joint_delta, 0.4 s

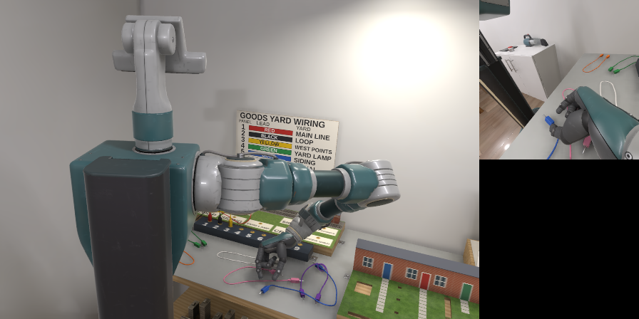R joints 79 68 -120 92 143 -72 -67, 304 -247 38, -69 13 -71, 19 98 0, 13, tips 15 27 124, 15 67 126, 6 43 74, -10 41 66, -21 39 60. Torso joints 729. Camera -616 -199 675, 95 4 -30, 5 -100 2

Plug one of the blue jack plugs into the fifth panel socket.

R470566508542531585525501t500500500i500500500m500500500r500500499l500500500
